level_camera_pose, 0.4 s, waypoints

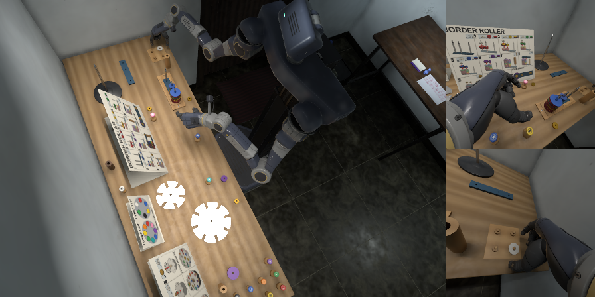R -206 1343 1148, 1 99 -17, -100 0 -6, 47, tips 15 4 124, 15 89 125, 6 43 74, -9 40 66, -21 39 59. L -28 1191 629, -23 70 67, 95 0 32, 43, tips 15 -7 124, 16 -86 125, 6 -43 74, -10 -40 66, -21 -39 59. Base. Camera 1393, 12 93 35, 99 -13 0
R448836537501599483400500494047t500500500i500500500m500500500r500500500l500500500 L493798407477570567595500532043t500500500i500500500m500500500r500500500l500500500 B500500500

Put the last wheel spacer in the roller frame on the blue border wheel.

R449836537501599483400500494048m500501499 L506788369477571567595500532043t500499500
